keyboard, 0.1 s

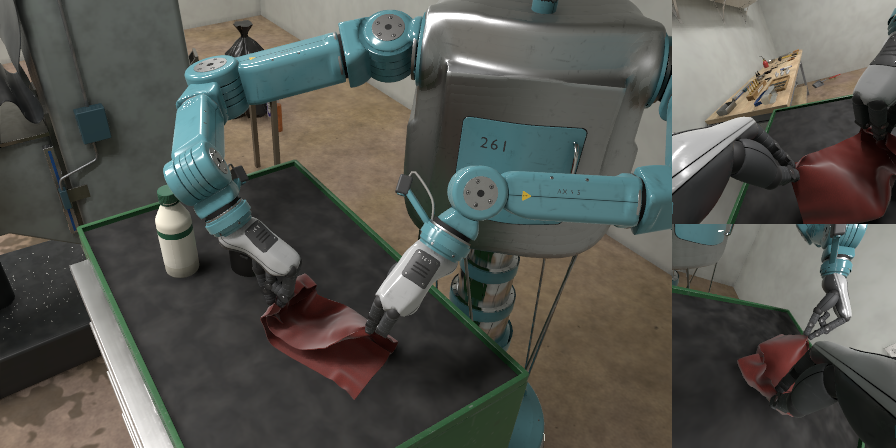R -84 629 644, 0 100 1, 87 0 -49, 0, tips 14 37 125, 17 51 126, 6 45 63. L 55 600 565, -31 94 15, 46 1 89, 0, tips 17 -39 126, 19 -52 126, 7 -45 63. Camera 687, 0 61 80, 100 0 0

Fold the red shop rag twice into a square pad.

R> a4 f3 w1 i1 j2 L> a1 f4 s3
